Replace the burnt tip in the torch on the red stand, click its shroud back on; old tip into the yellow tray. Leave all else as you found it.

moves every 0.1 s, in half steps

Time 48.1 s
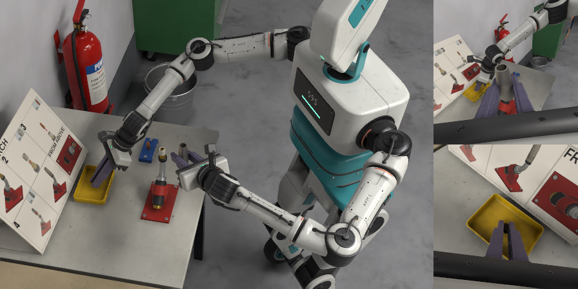C547 R412873553447582478461500592010e496791620 L482807529455542579587500550026e580788443

hold
hold
hold
R500496500
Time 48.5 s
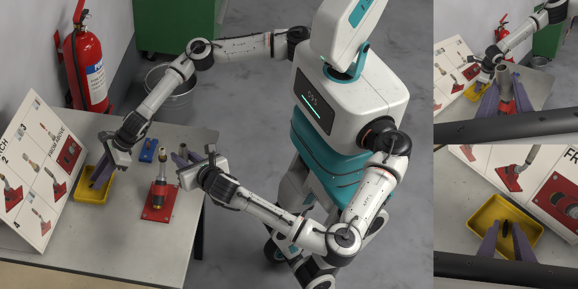C547 R412873553447582478461500592028e496791620 L482807529455542579587500550026e580788443

R500486500
R500470500
R502446501
R508432507501500496500
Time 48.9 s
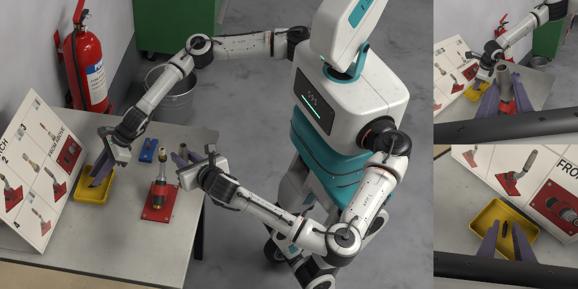C547 R412866553447582478461500592028e495788622 L482807529455542579587500550026e580788443

R532444531506500487500
R562470557512500476500
R580492578513500466500
R593504590515500461500
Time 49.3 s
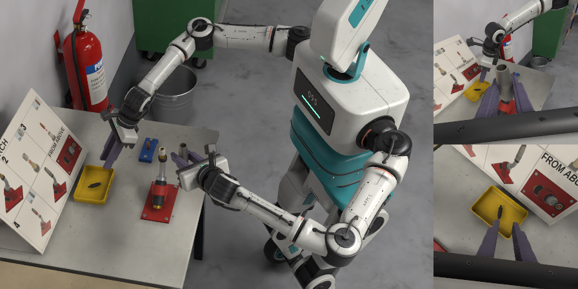C547 R424858565460590484461500592028e496780633 L482807529455542579587500550026e580788443

R600508595517500459500e512480556
R598508594517500459500e514482549 Le500498500
R590508585516500463500
R578506573515500467500
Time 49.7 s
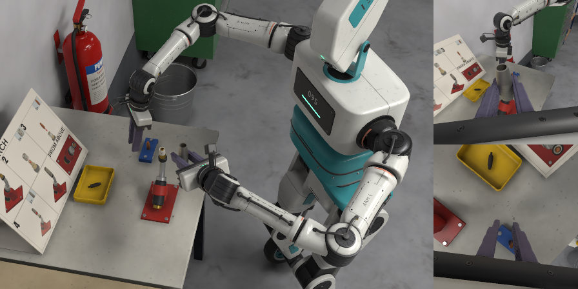C547 R445860585487599495461500592028e499777645 L482807529455542579587500550026e580788443

R555504553510500476500
R534502532505500485500
R516502516505500491500
R505502504
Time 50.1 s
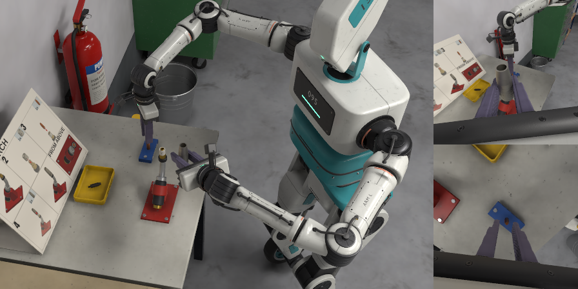C547 R453860593500600500461500592028e500777649 L482807529455542579587500550026e580788443

hold
hold
R499508502
R499518502500500500496
